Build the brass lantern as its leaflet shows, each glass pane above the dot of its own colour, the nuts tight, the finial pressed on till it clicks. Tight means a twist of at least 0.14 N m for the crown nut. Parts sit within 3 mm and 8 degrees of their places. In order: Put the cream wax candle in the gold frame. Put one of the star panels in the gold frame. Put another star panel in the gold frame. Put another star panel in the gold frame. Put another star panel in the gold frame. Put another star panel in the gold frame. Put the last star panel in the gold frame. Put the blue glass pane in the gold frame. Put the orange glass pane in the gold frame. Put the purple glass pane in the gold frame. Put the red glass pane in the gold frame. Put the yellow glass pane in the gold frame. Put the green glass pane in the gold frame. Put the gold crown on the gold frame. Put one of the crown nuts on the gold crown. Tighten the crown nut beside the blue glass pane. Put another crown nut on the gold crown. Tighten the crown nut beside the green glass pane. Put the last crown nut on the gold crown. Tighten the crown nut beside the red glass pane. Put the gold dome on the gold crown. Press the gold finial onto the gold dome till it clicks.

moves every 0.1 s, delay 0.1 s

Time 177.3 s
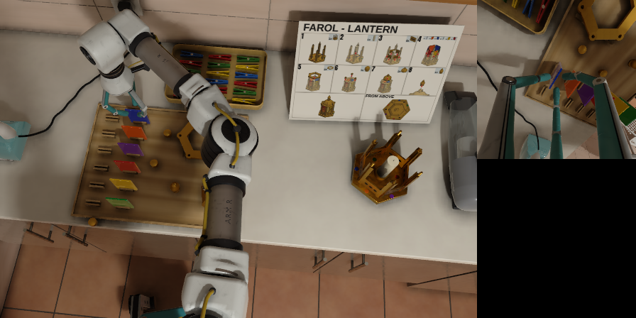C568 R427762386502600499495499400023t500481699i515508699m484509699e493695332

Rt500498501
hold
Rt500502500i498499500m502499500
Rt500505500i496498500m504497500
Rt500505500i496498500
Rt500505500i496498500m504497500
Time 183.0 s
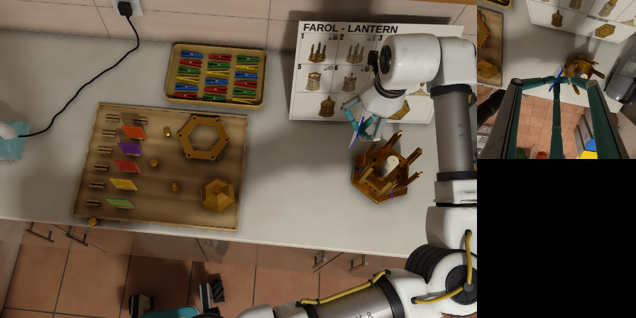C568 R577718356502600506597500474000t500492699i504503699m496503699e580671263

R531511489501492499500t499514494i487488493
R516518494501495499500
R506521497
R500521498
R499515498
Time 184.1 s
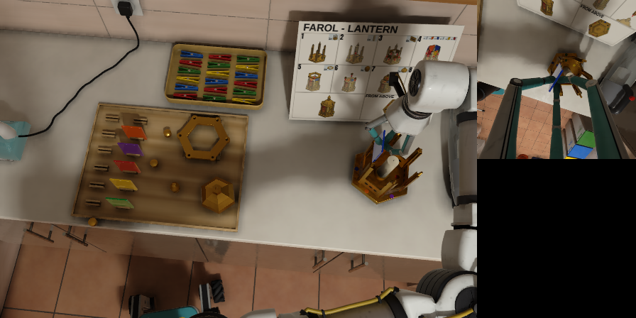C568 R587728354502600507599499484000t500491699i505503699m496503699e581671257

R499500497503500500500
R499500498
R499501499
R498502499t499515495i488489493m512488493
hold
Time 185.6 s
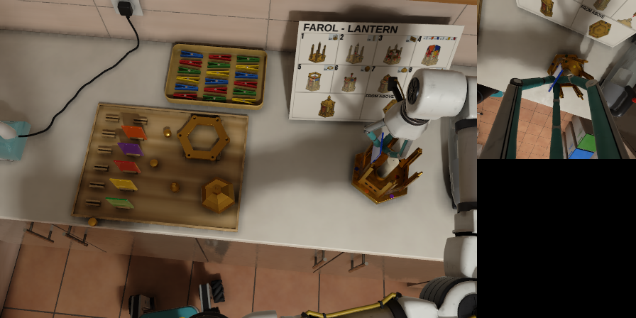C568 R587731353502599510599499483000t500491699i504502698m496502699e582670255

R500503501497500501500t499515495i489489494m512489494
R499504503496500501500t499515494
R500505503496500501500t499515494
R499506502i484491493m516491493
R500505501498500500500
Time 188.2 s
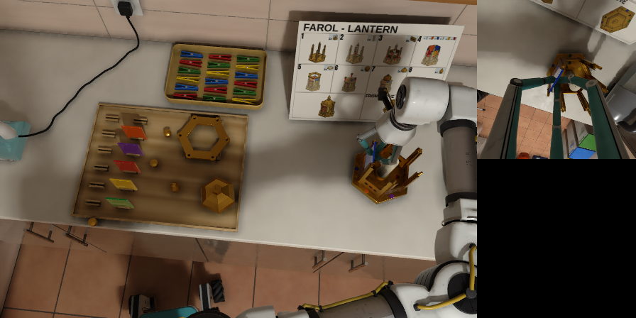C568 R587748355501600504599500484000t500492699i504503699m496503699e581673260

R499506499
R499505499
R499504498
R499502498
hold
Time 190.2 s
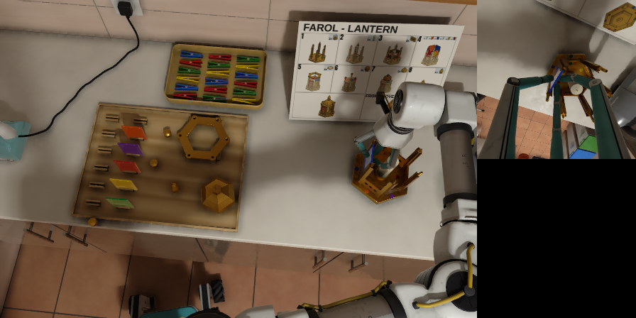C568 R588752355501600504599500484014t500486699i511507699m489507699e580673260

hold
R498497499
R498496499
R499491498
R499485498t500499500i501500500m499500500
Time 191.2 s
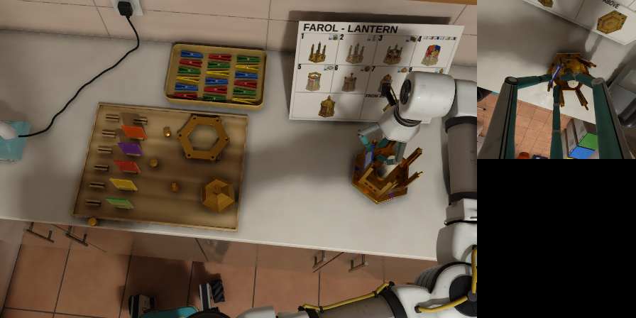C568 R588739355501600504599500484021t500483699i515508699m485508699e581672260

R499479499
R499488499
hold
hold
hold
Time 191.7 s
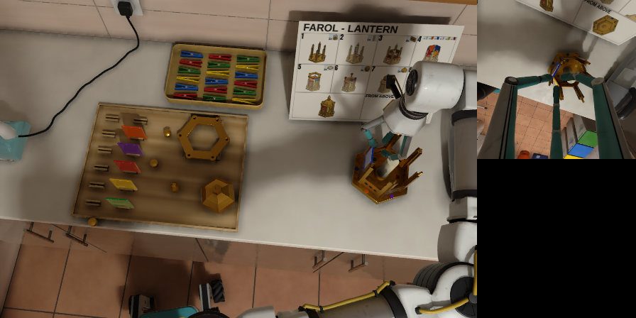C568 R588734355501600504599500484021t500483699i515508699m485508699e580672260

R492498500500502500500i501501500
R483497501500504500500t500499500m499501500
R470496503500507500500
R459495505499510500500t500499500m499501500
R447495508499513501500i501500500
R437495510499516501500t500499500i501501500m499500500
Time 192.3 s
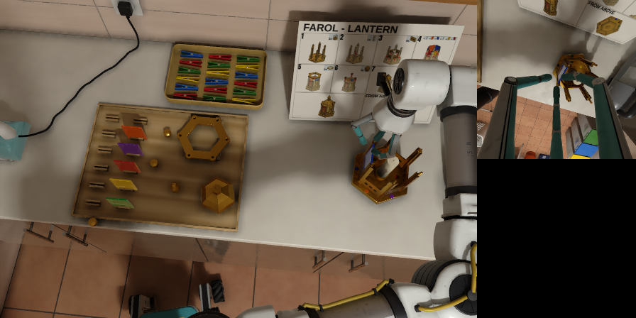C568 R578733356501600503597499475023t500482699i516509699m484509699e580673263

R431494511499517501500e493504525
R428494511499518501500t500499500i501501500m499500500e492504529
R428495511499518501500e490503531
R428498511499518500500t500499500m499501500
R429501510499518500500
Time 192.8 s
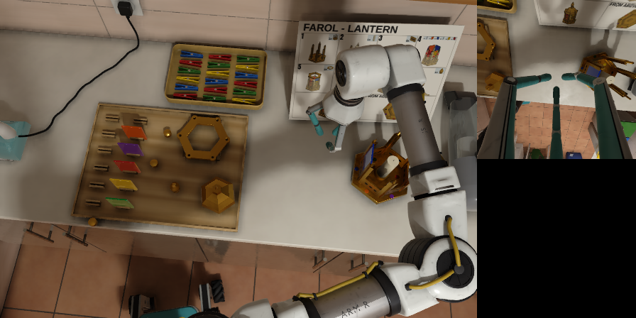C568 R550732359501600502588500452026t500481699i517510699m483509700e575675276

R429503510500519500500t500499500i501500500m499501500
R429504510500519501500
R429505510500519501500t500499500e479507538
R429505511500518501500
R429505511500518500500t500499500i501501500m499500500
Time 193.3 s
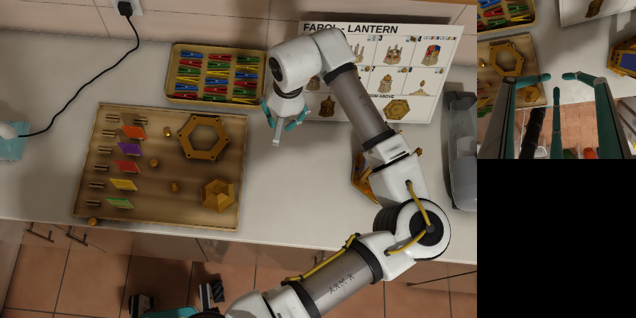C568 R521734362501600501572500430029t500479699i518510699m482510700e566678292

R429504511501518500500
R429505510500518500500t500499500i501501500m499501500
R429504511500518500500
R429504511500519500500t500499500i501500500m499501500
R428504511501519500500
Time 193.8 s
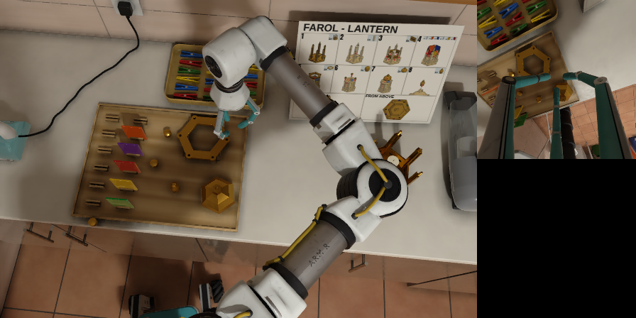C568 R495736365502600500553499415031t500478699i519511699m481511700e554681306

R428504510501518500500t500499500i501500500
R428504510501518500500
R428504511501518501500
R428505511501518501500
R429506511501518500500
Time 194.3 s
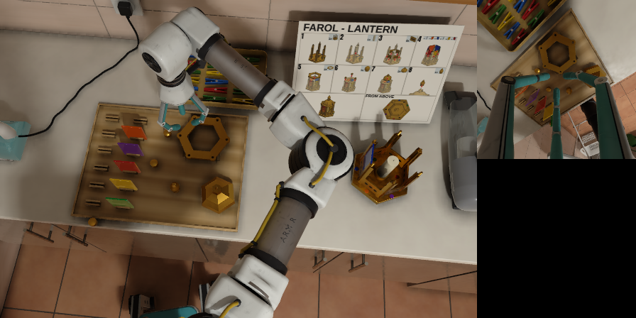C568 R462739369502600500526499404033t500477699i520511700m480512700e528684324

R429506510500518500500
R431506509500518500500
R438507508501516500500
R449509506501513500500
R466512503501509501500
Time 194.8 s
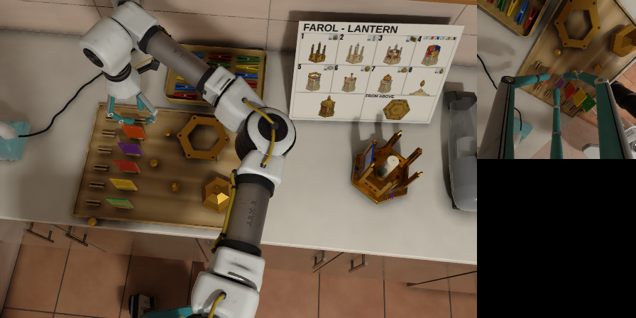C568 R433742372502600499501499400033t500477699i520511700m480512700e504685332

R481513501501505501500
R492510500
hold
hold
hold
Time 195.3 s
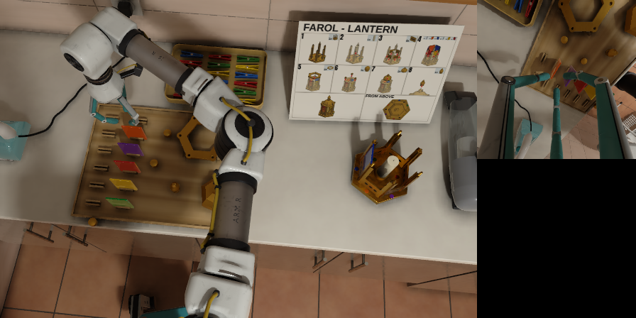C568 R426746373501600500495500400033t500477699i520511700m480512700e500687333

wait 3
R500499499
hold
hold
R499504498
R499509498
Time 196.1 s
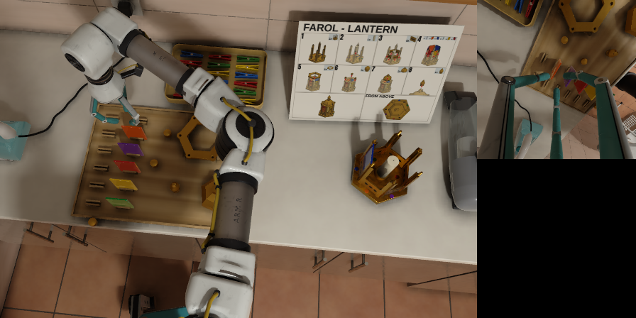C568 R426747373501600500495500400033t500477699i520511700m480512700e500687332

R500517498
R500522499i499500500m501499500
R500525499t500504499i494497498m506496498
R499526499t500502500i498499500m502499500
R498524499t500503499i497498499m504498499
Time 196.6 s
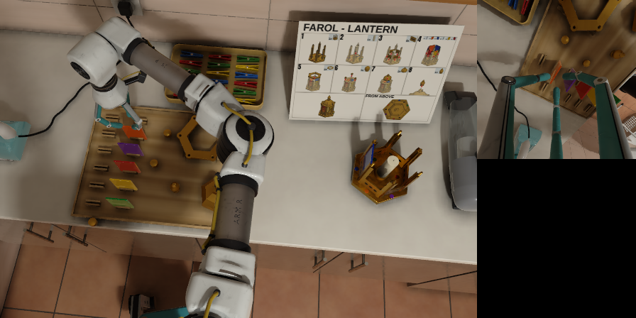C568 R426755373501600500495500400027t500479699i517510699m484509699e501690332

R499523498t500506499i492496498m508496498
R499518498t500500501i501501501m499501501
R500514499t500498501m496502501
hold
Ri502501500
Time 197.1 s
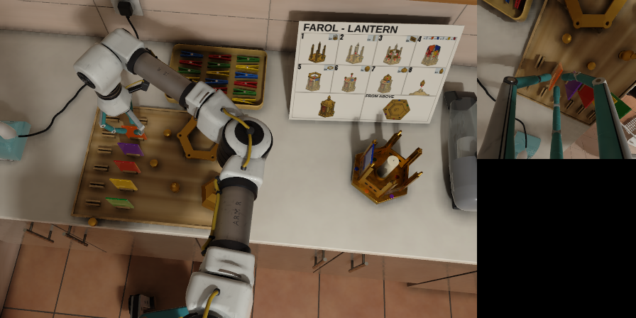C568 R426763373501600500495500400027t500480699i517510700m483510699e500695331

hold
R499499498t500502500i497498500m502499500
Rt500505500i496497500m504498500
hold
Rt500505500i496497500m504498500
R499499499t500505500i496498500m504498500
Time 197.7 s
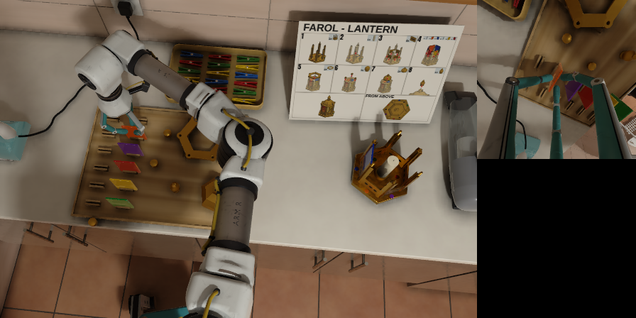C568 R426764373501600500495500400018t500485699i513507699m487508699e501695331

Ri496498500m504498500
Rt500505500i495498500m504498500
Rt500504500i496498500m504498500
Rt500505500i496497500m504498500
Rt500499500i500499500m504497500
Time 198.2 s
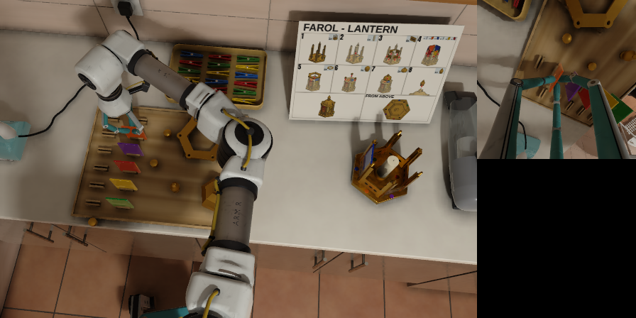C568 R426764373501600500495500400006t500491700i508505700m492506700e500695331

Rm504497500
Rm504496500
Rt500505498i495497498m503497498
Rt500510496i489493495m509494495
Rt500515495i483490493m514491492
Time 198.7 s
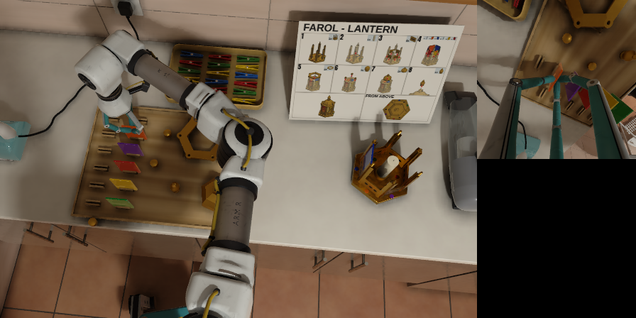C568 R426764373501600500495500400002t500490699i506504699m496503699e500695331

Rt500515495i484490493m516490492
hold
hold
R499493499
R499487499i485490493
R499480499
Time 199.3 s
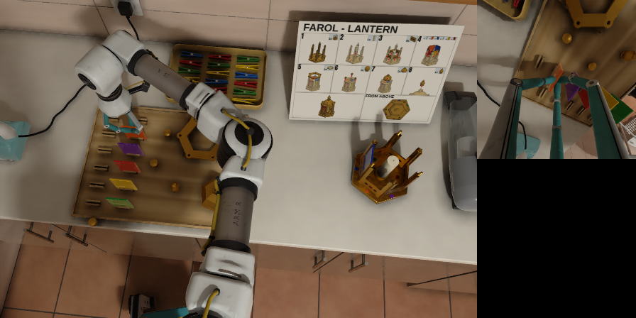C568 R426763373501600500495500400000t500492699i505504699m496504699e500694331

R500476498
R499468498
R499460499
R499448498
R503442497m514489493
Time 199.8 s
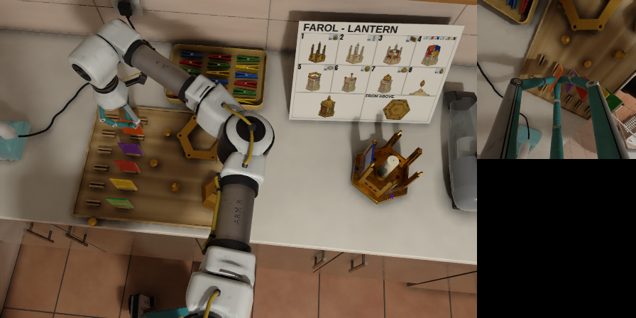C568 R426753373501600500495500400000t500492699i505504699m496504699e501690332

R520449493500502499500
R539462489500505499500
R557476485499507499500
R565483483499507500500
R568488482499507500500
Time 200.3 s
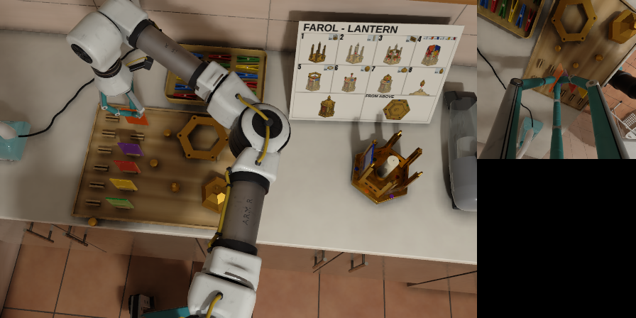C568 R439734370502600500490500400000t500492699i505504699m496503699e515682330

R567489482500507500500
R566489481500508500500
R565488481499508499500
R565488481499508499500
R566488482499508499500
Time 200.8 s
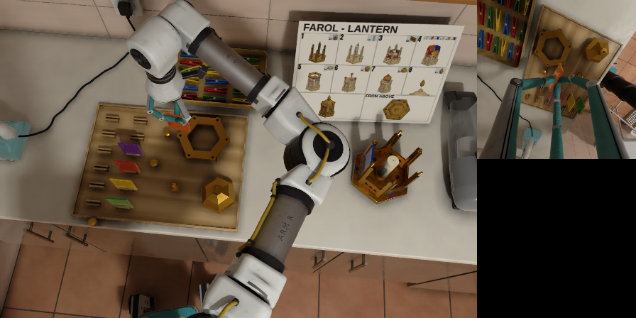C568 R468730363501600500479500402000t500492699i505504699m496503699e540681318

R566489482500508500500
R566488482499507500500
R567489482499507500500
R567489482499507499500
R567489482500508499500
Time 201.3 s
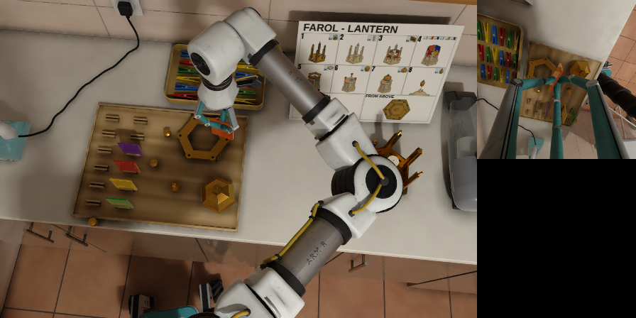C568 R496726357501600499469500405000t500492699i505504699m496503699e559679301

R567489481500508499500
R566488481500508500500
R566487481500508500500
R567488482500508499500
R567489482500507499500
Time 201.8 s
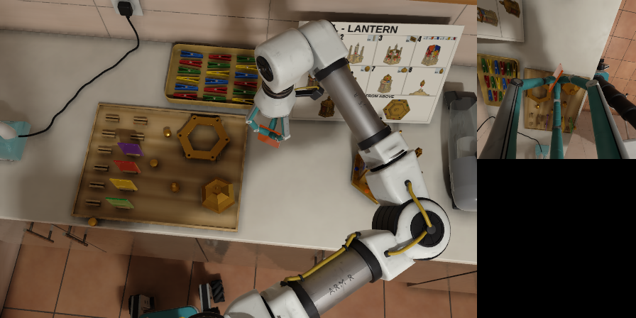C568 R524721350501600500458500409000t500492699i505504699m496503699e573675282

R566490482499507499500
R566491482499508499500
R566494482499508498500
R566496482499508498500
R566498481498508498500
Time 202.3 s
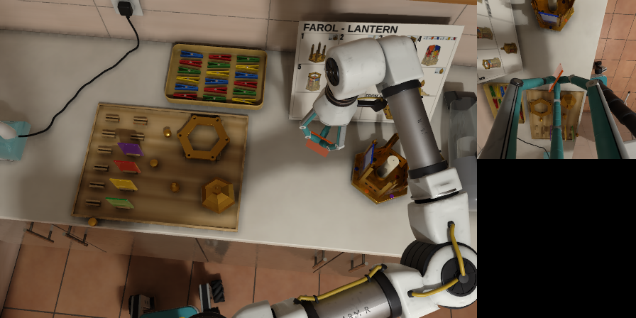C568 R550718344501600498449499414000t500492699i505504699m496503699e578672268

R566499481498508497500
R565499482498508497500
R561500483498507497500
R551502486499506498500
R540506488499504498500
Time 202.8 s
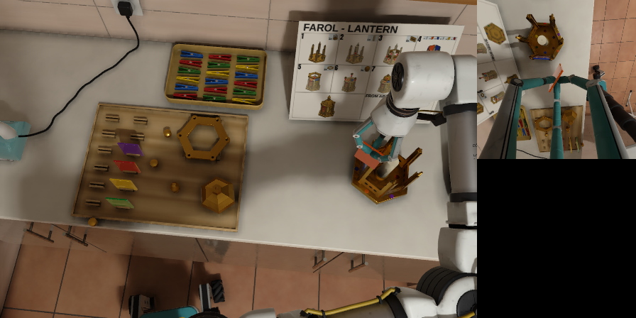C568 R580719337504600495439498421000t500492699i505503699m496503699e581669256

R524513493500503498500
R512520495
R503522498
R499519499
R498511499t499513495i484490492m514491493
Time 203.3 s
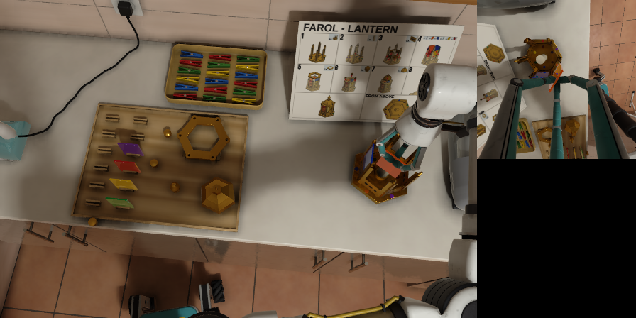C568 R589726335506600494436499423000t500492699i505503699m496503699e582669253

hold
hold
Rt499513495m515490492
hold
hold
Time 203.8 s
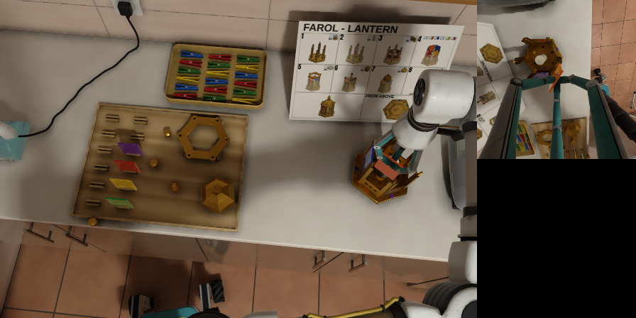C568 R588728335506600495436499423000t500492699i505504699m496503699e582669253

R499500499499500499500m515490493
R498502499499499499500t499513495
R498503499
R498502499
R499501498500500499500
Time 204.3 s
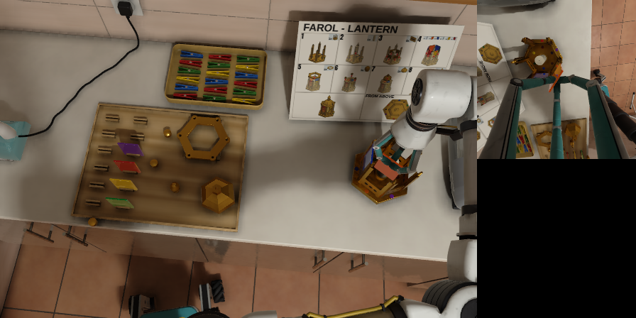C568 R588729335507600494437499423000t500492699i505504699m496503699e582669253

R499501498
R499502498
hold
R498501499
R498500499
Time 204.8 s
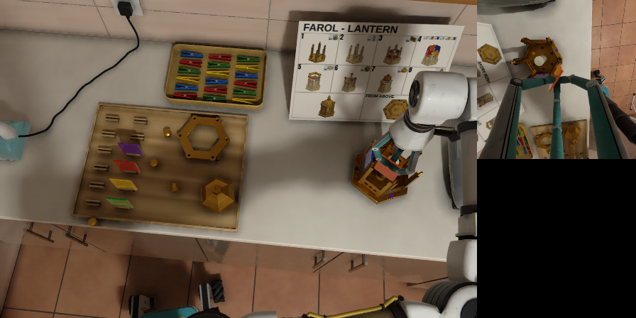C568 R589730335507600494437500423000t500492699i505504699m496503699e582669253

hold
R498499499
R498499500
R498500500
R498501499
R499502498501500501500
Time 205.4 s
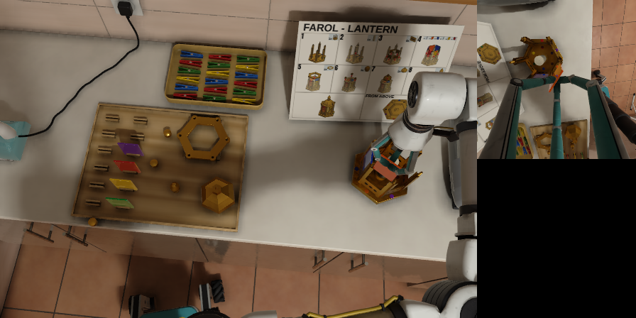C568 R588731335507600494437500423000t500492699i505504699m496503699e582669253

R500502497501500502500
R501503496502500502500
R502504496503500503500
R502505496503500503500e502502493
R501505496503500503500
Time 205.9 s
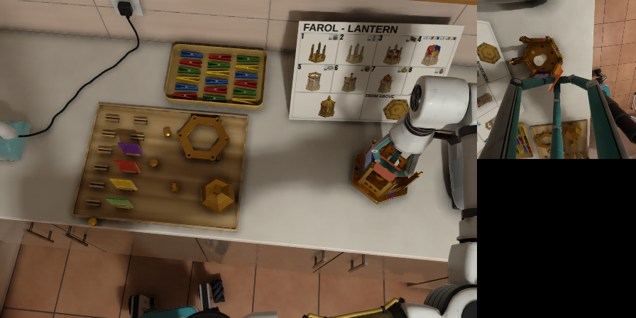C568 R589733335504600496437499422000t500492699i505504699m496503699e582668251

R501505497
R500504498
R499502498
hold
hold
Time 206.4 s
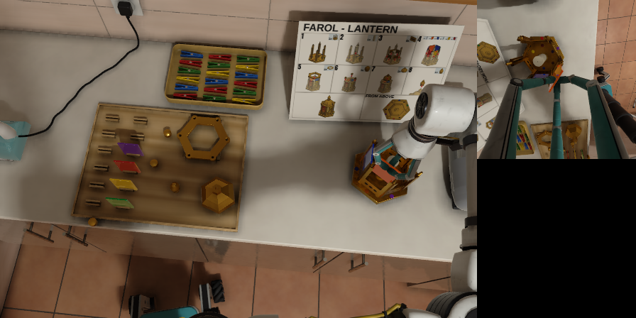C568 R589736334502600498437500422000t500492699i505504699m496503699e582669249

R499499499
hold
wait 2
R498500498
R498502498
R498505498
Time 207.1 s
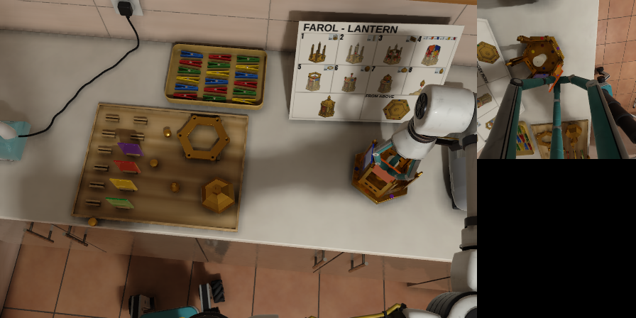C568 R589736334502600498437500422000t500492699i505504699m496503699e582669249

R499507499
R499509499
R499510499
R498511498
R498511498
